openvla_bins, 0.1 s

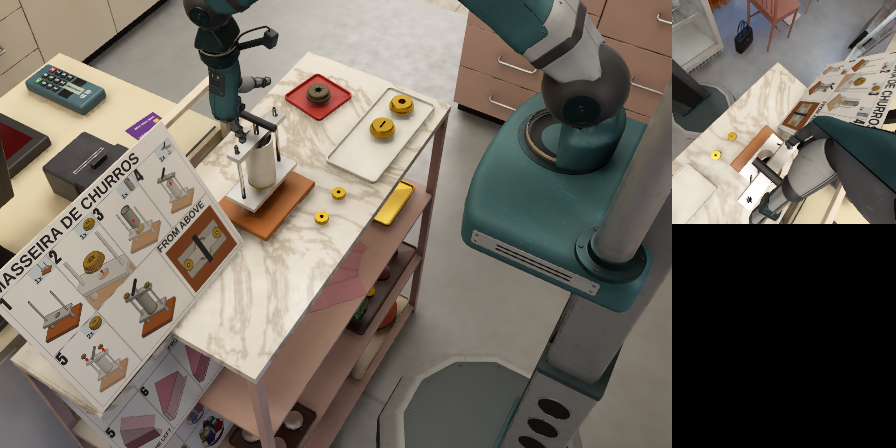R -148 -201 1246, 37 10 93, -40 91 6, 67, tips 15 -10 124, 15 101 125, 6 43 74. Base. Camera 1135, 0 -62 -78

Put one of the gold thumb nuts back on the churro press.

132 128 126 130 130 135 165 128 130 128 128 126 128 128 128 128 128 128 128
